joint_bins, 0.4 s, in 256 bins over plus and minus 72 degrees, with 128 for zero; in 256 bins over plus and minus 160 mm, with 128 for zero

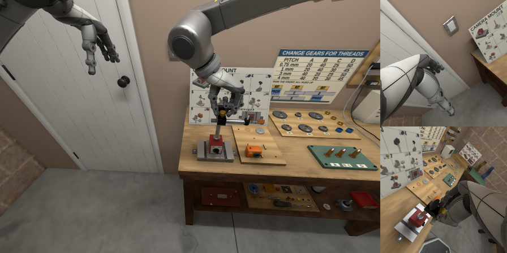R joints 130 38 -110 93 -67 101 -36, 527 -77 230, -1 0 -100, 16 -99 0, 19, tips 16 33 134, 25 67 136, 7 70 135, -11 43 68. L joints 74 68 -24 119 80 -110 58, 585 293 354, 0 0 -100, -100 0 0, 104, tips 9 10 133, 25 -112 135, 7 -113 135, -11 -113 131. Torso joints 646. Base. Camera 140 7 485, 77 4 -64, 5 -100 0

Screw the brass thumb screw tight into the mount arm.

126 125 124 119 139 134 144 0 129 138 125 127 123 126 128 125 126 128 129 126 128 128 128 128 128 128 128 255 128 128 128 128 128 128 128 128 128 128 128 128 128 128 128 128
